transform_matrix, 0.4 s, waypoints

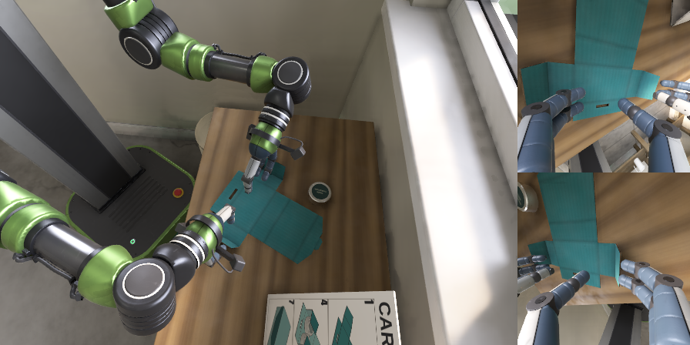R 579 20 807, -5 40 -91, 11 -91 -41, 42, tips 0 -29 145, 12 33 147, -12 28 147. L 560 158 806, 5 -43 -90, 10 -90 43, 47, tips 0 29 145, 12 -34 146, -12 -36 147. Base. Camera 734 -75 1380, -27 39 -88, 82 58 0
right matrix: 0.993 0.106 -0.049 0.579 0.117 -0.907 0.404 0.020 -0.001 -0.407 -0.914 0.807; gripper: 0.042; thumb: 0.000 -0.029 0.145; index: 0.012 0.033 0.147; middle: -0.012 0.028 0.147
left matrix: 0.994 0.100 0.050 0.560 0.111 -0.895 -0.431 0.158 0.001 0.434 -0.901 0.806; gripper: 0.047; thumb: 0.000 0.029 0.145; index: 0.012 -0.034 0.146; middle: -0.012 -0.036 0.147
base: 0.000 0.000 0.000

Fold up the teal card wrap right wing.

right matrix: 0.984 0.153 0.086 0.582 0.110 -0.920 0.377 -0.011 0.137 -0.361 -0.922 0.795; gripper: 0.040; thumb: 0.000 -0.028 0.145; index: 0.012 0.028 0.147
left matrix: 0.984 0.055 0.168 0.553 0.112 -0.930 -0.351 0.209 0.137 0.365 -0.921 0.798; gripper: 0.040; index: 0.012 -0.028 0.146; middle: -0.012 -0.029 0.147
